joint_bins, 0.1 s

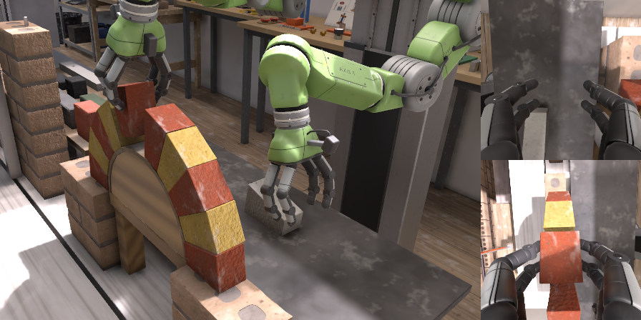R joints -20 30 61 18 103 148 -46, 604 -79 289, 0 -27 -96, -100 1 0, 49, tips 18 -33 146, 18 32 146, -18 32 146, -18 -33 146. L joints -11 -23 55 77 42 -145 -117, 433 195 123, 0 25 -97, 100 0 0, 70, tips 18 43 147, 18 -43 146, -18 -44 146, -18 43 146. Torso joints 691. Base. Camera 958 644 550, -58 -69 -44, -77 64 3

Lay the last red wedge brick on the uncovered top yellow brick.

128 125 128 131 130 127 129 69 128 128 128 128 128 128 128 128 128 128 128 128 128 128 128 128 128 128 128 142 128 128 128 128 128 128 128 128 128 128 128 128 128 128 128 128
